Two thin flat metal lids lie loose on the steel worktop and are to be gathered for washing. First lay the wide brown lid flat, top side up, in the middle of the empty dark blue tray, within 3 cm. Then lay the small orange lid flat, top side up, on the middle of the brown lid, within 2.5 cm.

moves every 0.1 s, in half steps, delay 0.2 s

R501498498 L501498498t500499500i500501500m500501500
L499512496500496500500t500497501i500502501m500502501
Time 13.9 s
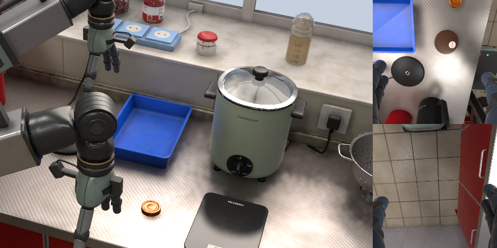C534 R477694444500600500528500596126t500425646i512574647m488574647e453641440 L464690565500600500472500404126t500575645i512426647m488426647e445638553

L499534489500492500500t500491503i500507502m500507502
L498568480501482498500t500497501i500503501m500503501
L496602473501474498500t500492503i500507502m500507502
L496628467501468498500t500503498i500497499m500497499
L497640463501466498500t500498500i500501500m500501500
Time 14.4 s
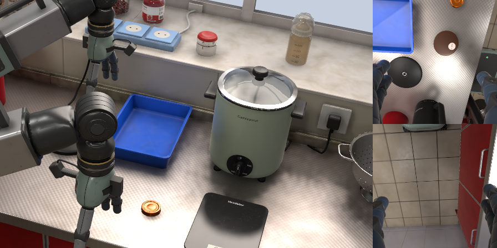C534 R477694444500600500528500596126t500425646i512574647m488574647e453640440 L464698563500600500479500402121t500569647i512431648m488431648e444645551

L496646461501464498500t500494501i500505501m500505501
L495646463499464496500t500502499i500498499m500498499
L494646465499462496500t500504498i500498498m500498498
L496646467499462496500i500496498m500496498
L496642472501464498500
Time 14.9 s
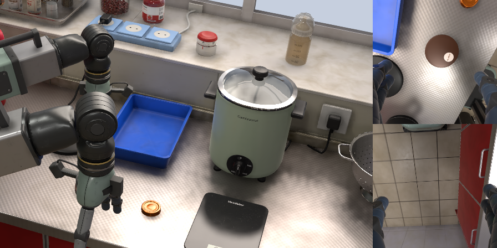C534 R477694444500600500528500596126t500425646i512574647m488574647e453640440 L464726557502600500503500400120t500568647i512431648m488431648e441668545

L497632478501468498500
L497612484501472498500t500501500
L499586491501478498500
L499556496501486498500
hold
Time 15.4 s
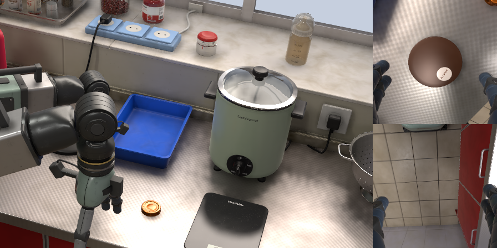C534 R477694444500600500528500596126t500425646i512574647m488574647e453640440 L463749553503600501523500403124t500572645i512430647m488430647e440685541

hold
L499502497
hold
hold
hold
hold
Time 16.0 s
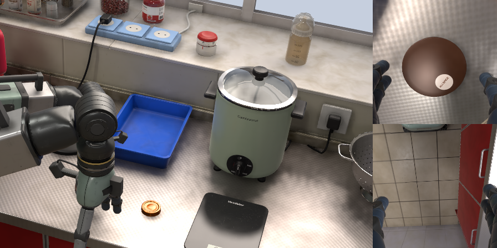C534 R477694444500600500528500596126t500425646i512574647m488574647e453641440 L463755553503600501527500404125t500572646i512430647m488430647e439691541

hold
L501496498
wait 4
L500500500
L500504500
L500508500
L500512500
L500514500
L500514500
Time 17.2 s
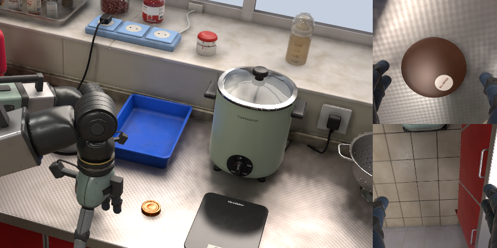C534 R477694444500600500528500596126t500425646i512574647m488574647e453641440 L463756553503600501527500404125t500572646i512430647m488430647e439691541

L500514500
L500514500
L501514498
L501514498
L501514498
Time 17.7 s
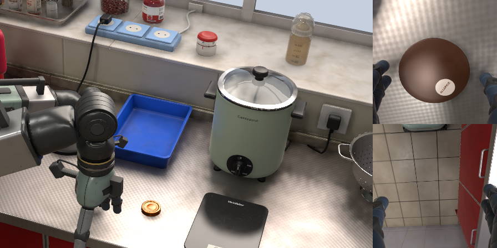C534 R477694444500600500528500596126t500425646i512574647m488574647e453641440 L463759553503600501527500404125t500572646i512430647m488430647e439693541

L500514500
L498514499
L498512499
L501498498
Lt500499500
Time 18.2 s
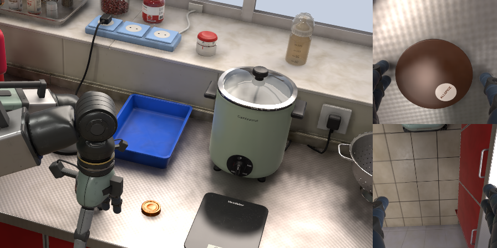C534 R477694444500600500528500596126t500425646i512574647m488574647e453640440 L464761553503600501527500404125t500572646i512430647m488429646e440696541

Li500499500
hold
L498498499
hold
Lt500493500i500507500m500508500
Lt500488500i500512500m500513500
Lt500488500i500512500m500513500
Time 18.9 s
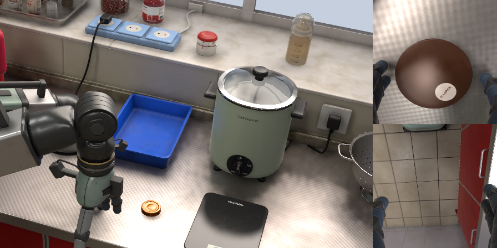C534 R477694444500600500528500596126t500425646i512574647m488574647e453640440 L463761553503600501527500404123t500571645i512430647m488430646e439696541

Lt500490500i500510500m500506500
Lt500493500i500505500m500506500
Lt500498501i500501500m500503501
Lt500500502i500504501m500507502
Lt500495503i500509502m500511502
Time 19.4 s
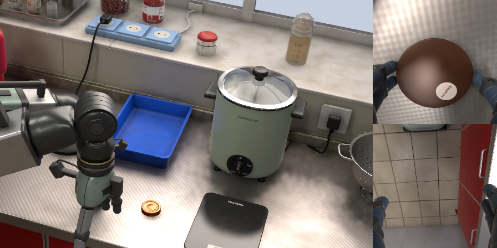C534 R477694444500600500528500596126t500425646i512574647m488574647e453641440 L463761553503600501527500404102t500560645i512442647m488440646e439696541

Lt500490502i500511501m500513501
L501500498t500489502i500509501
Lt500486501i500511500m500513501
Lt500485501
Li500511500
L501496498
L501478498
L501452503
L507420513
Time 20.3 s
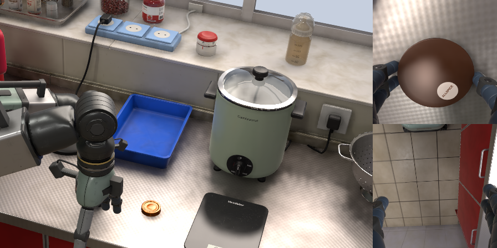C534 R477694444500600500528500596126t500425646i512574647m488574647e453641440 L463760553503600501527500404100t500561646i512444647m488444647e440695541

L515400532
L528402557
L541416582
L549444604
L555466616
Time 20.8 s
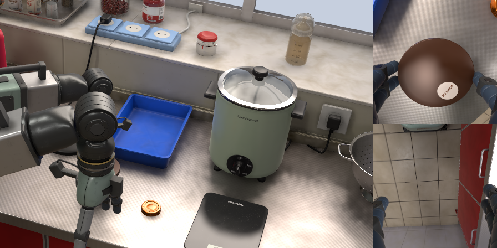C534 R477694444500600500528500596126t500425646i512574647m488574647e453640440 L467744560503600501527500404100t500561646i512445647m488444647e443682547

L558484621
L559492624
L559496624
L559498624
L557502623
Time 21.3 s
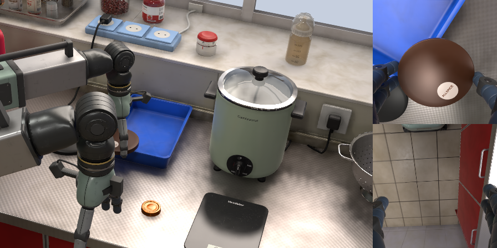C534 R477694444500600500528500596126t500425646i512574647m488574647e453640440 L478740583503600500527500404100t500561646i512445647m488444647e456679568

L558510621
L555526616
L550546606
L539568582
L526580557
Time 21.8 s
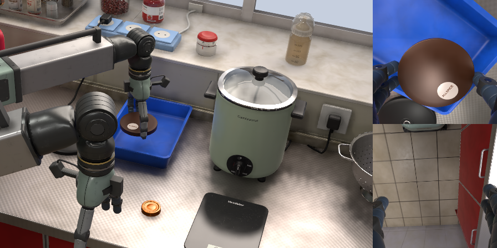C534 R477694444500600500528500596126t500425646i512574647m488574647e453640440 L489744606503600500527500404099t500561646i512445647m488444647e468682590

L514576530
L505558512
L499536502
hold
hold
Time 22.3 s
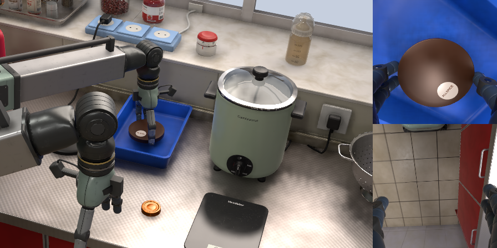C534 R477694444500600500528500596126t500425646i512574647m488574647e453640440 L493757614503600501527500404099t500561646i512445647m488444647e472692597

Lt500487501
hold
hold
hold
L500502500
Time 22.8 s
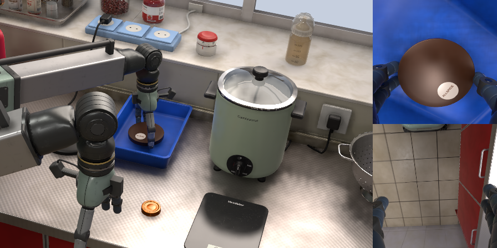C534 R477694444500600500528500596126t500425646i512574647m488574647e453641440 L492758614503600501527500404100t500561646i512445647m488444647e471694597

L501506498t500488501i500510501m500511501
L499510497m500510500
L499512497
L499512497i500509501
L499512497t500489501m500509501
L501496498t500490501i500507501m500508501
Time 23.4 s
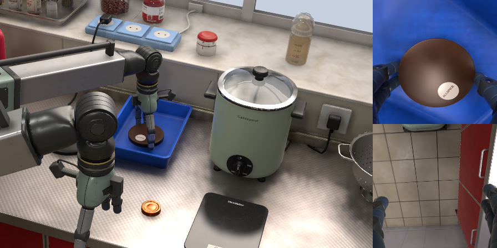C534 R477694444500600500528500596126t500425646i512574647m488574647e453640440 L492760614503600501527500404100t500562646i512445647m488444646e472696596

hold
Li500508501
hold
hold
hold
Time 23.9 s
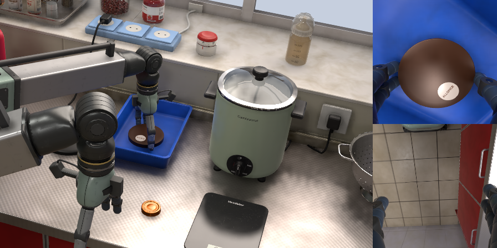C534 R477694444500600500528500596126t500425646i512574647m488574647e453641440 L492760613503600501527500404100t500562646i512445647m488444646e472696596

Lt500494501i500505501m500505501
L498496499t500499500i500501500m500501500
Lt500502500i500498500m500498500
Lt500504500i500496500m500496500
Lt500507500i500491500m500490500
Lt500509500i500487500m500488500
Lt500506500m500489500
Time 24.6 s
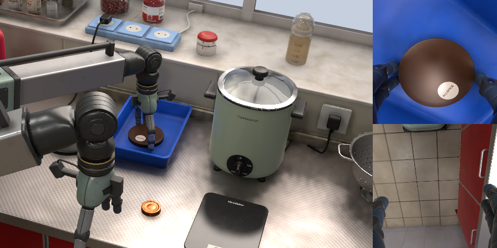C534 R477694444500600500528500596126t500425646i512574647m488574647e453640440 L492760614503600501527500404106t500565645i512442647m488441646e471696597

Lm500494500
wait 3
Lt500499500
hold
hold
L501474498t500490500i500509500m500510500
L502450494t500488500i500511500m500513500
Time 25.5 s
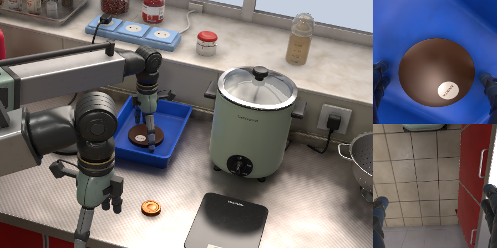C534 R477694444500600500528500596126t500425646i512574647m488574647e453640440 L492760614503600501527500404125t500571645i512430647m488429646e471696597

L503416478t500489500i500511499m500512500
L504398453t500493500i500510499m500512500
L507402418t500495500i500511500m500512500
L510424388499500502500t500495500i500512500m500512500
L513452368t500494500i500511500m500510500
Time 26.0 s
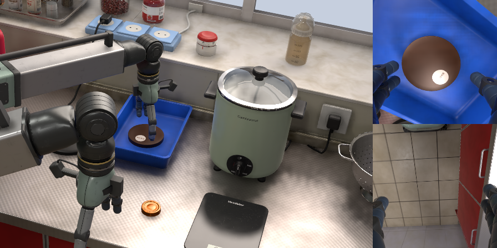C534 R477694444500600500528500596126t500425646i512574647m488574647e453641440 L493746608503600501527500404094t500557646i512446646m488447647e472684592

L514474356t500493500i500505500m500505500
L514488351499500502500t500492500i500504500m500504500
L514496349t500491500
L512498349t500501500i500504500m500504500
L512498351497500503500t500499500i500501500m500501500
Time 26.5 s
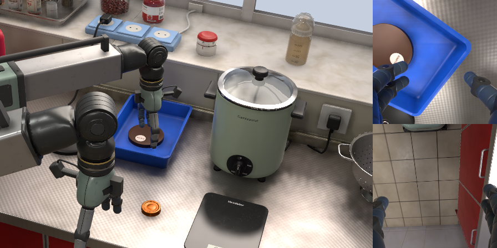C534 R477694444500600500528500596126t500425646i512574647m488574647e453641440 L496740582502600501527501404074t500547646i512456647m488456647e473679568

L512498351t500502500
L514502351t500494500i500504500m500503500
L513514353499500502500t500496500i500499500m500499500
L513532359499500502500i500503500m500502500
L509556385i500498500m500498500
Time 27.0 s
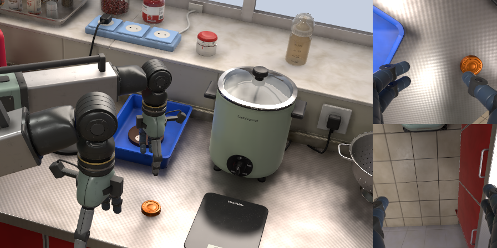C534 R477694444500600500528500596126t500425646i512574647m488574647e453640440 L498741553501600500527500404068t500545646i512459647m488459647e474680544

L508574414
L504576449
L502564473
L499540489
L499520496
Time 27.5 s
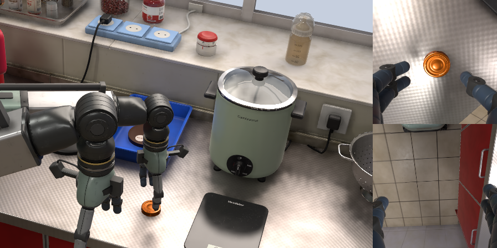C534 R477694444500600500528500596126t500425646i512574647m488574647e453641440 L500752537500600500527500404069t500544646i512458647m488458647e476688531

hold
hold
L500498500
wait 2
L502500501
L504504501
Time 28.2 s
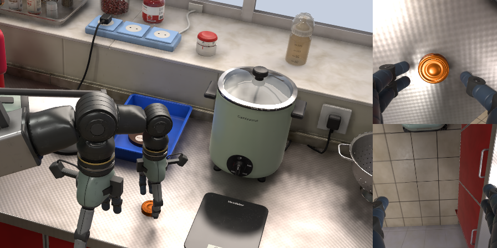C534 R477694444500600500528500596126t500425646i512574647m488574647e453641440 L500756536500600500527500404069t500544646i512457647m488457647e476692530

L504510501
L502512501
L500514500
L500514500
L498514499
L500514500
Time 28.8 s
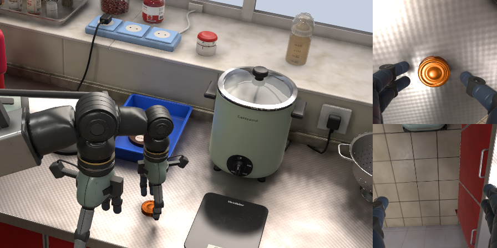C534 R477694444500600500528500596126t500425646i512574647m488574647e453641440 L500758537500600500527500404069t500544646i512457647m488457647e476695530

L498514499
L501514498
L499514497
L501498498
hold
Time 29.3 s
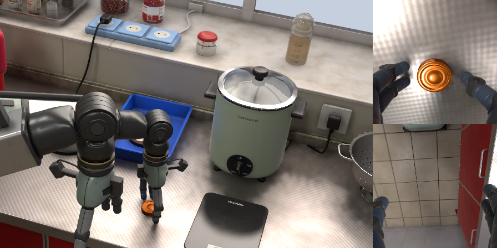C534 R477694444500600500528500596126t500425646i512574647m488574647e453640440 L500761537500600500527500404069t500544646i512457646m488457646e476696530

hold
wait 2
L498498499
Lt500490500i500511500m500511500
L498496499t500488500i500512500m500512500
Lt500488500i500512500m500512500
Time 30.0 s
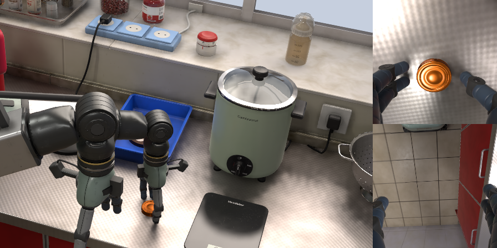C534 R477694444500600500528500596126t500425646i512574647m488574647e453641440 L501761537500600500527500404069t500544646i512457646m488457646e476696530

Lt500498499i500501500m500501500
Lt500493498i500505499m500505499
Lt500488497i500509498m500509498
Lt500485497i500512498m500512498
hold
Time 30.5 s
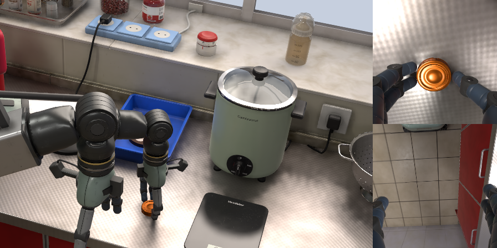C534 R477694444500600500528500596126t500425646i512574647m488574647e453640440 L500761537500600500527500404046t500531645i512468646m488468646e476696530

Lm500511498
hold
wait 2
L500476500
L499452502
L498416518
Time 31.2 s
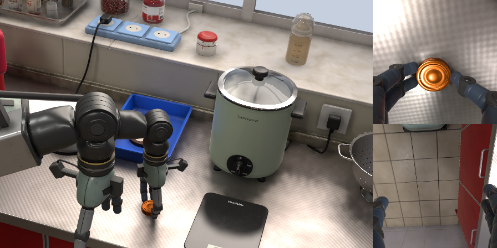C534 R477694444500600500528500596126t500425646i512574647m488574647e453641440 L500761537500600500527500404043t500530645i512470646m488469646e476696530

L496396539
L492400573
L489418601
L485448625
L486470638501500498500
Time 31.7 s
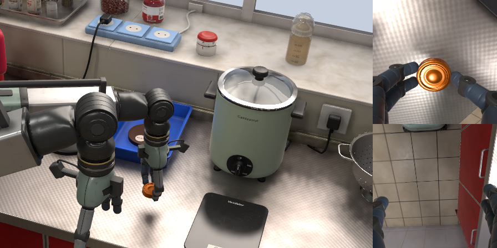C534 R477694444500600500528500596126t500425646i512574647m488574647e453641440 L500745543500600500527500404043t500530645i512470646m488470646e475682538

L484486644
L485494646
L485496646
L485498646
L486498644503500499500
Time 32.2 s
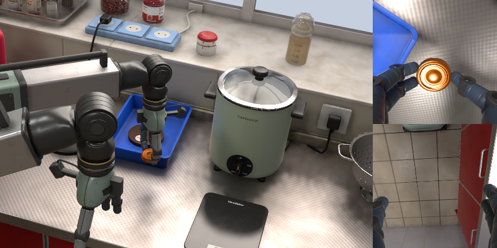C534 R477694444500600500528500596126t500425646i512574647m488574647e453640440 L497740570501600500527499404043t500530645i512470646m488470646e474679561

L484502644
L484512642
L484524638501500498500
L487546615
L491564589
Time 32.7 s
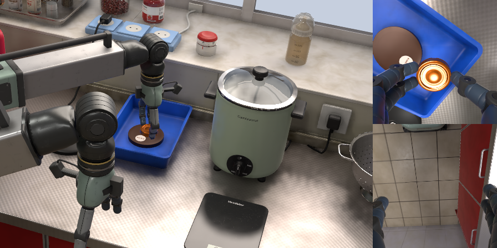C534 R477694444500600500528500596126t500425646i512574647m488574647e453641440 L494741598502600500527500404043t500530645i512470646m488470646e473680586

L493568554
L495560528503500499500
L498538508
hold
hold
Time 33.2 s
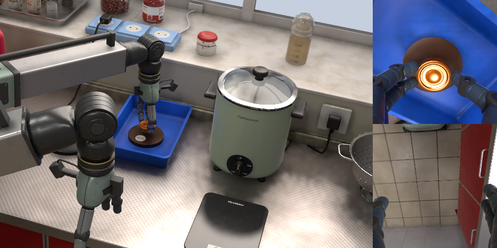C534 R477694444500600500528500596126t500425646i512574647m488574647e453640440 L493753613502600500527499404043t500530645i512470646m488470646e472690596

hold
hold
hold
L500502500
L498506499
L498510499
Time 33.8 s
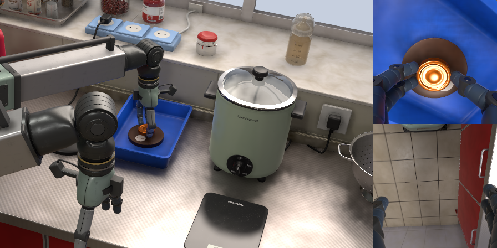C534 R477694444500600500528500596126t500425646i512574647m488574647e453641440 L493755613503600501527500404043t500530645i512470646m488470646e472691596

L499512497
L499512497
L499514497
L499514497
L501496498
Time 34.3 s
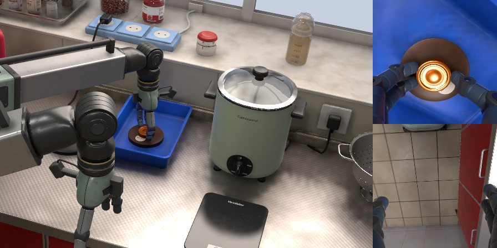C534 R477694444500600500528500596126t500425646i512574647m488574647e453640440 L493757613503600501527500404043t500530645i512470646m488470646e472693596

hold
hold
hold
hold
hold
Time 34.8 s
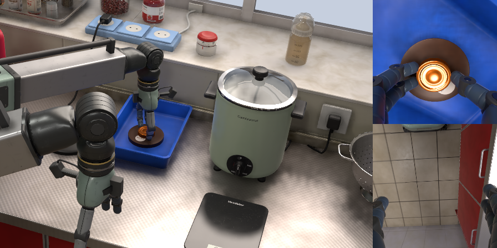C534 R477694444500600500528500596126t500425646i512574647m488574647e453641440 L493757613503600501527500404043t500530645i512470646m488470646e472693596

Lt500491498i500506499m500506499
Lt500498500i500501500m500502500
Lt500502500i500498500m500499500
Lt500504500i500496500m500497500
Lt500507500i500493500m500493500
Lt500520500i500482500m500479500
Lt500521500i500480500m500480500
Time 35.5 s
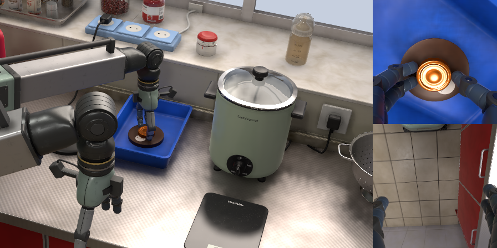C534 R477694444500600500528500596126t500425646i512574647m488574647e453640440 L493757613503600501527500404048t500533645i512468646m488468646e472693596

Lt500516500m500485500
Li500492500m500492500
Lt500502500m500498500
hold
hold
